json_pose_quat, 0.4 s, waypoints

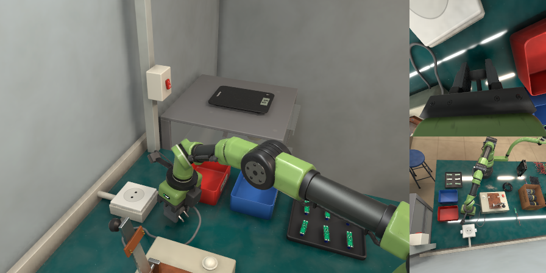R 440 -190 30, 16 -5 -98, -27 -96 0, 31. Camera 191 338 602, 28 -80 -53, -94 -34 2
{"arm": {"position": [0.440, -0.190, 0.030], "rotation": [0.014, 0.987, -0.138, 0.086], "gripper": 0.031}}

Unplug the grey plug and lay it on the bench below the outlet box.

{"arm": {"position": [0.439, -0.190, 0.022], "gripper": 0.000}}
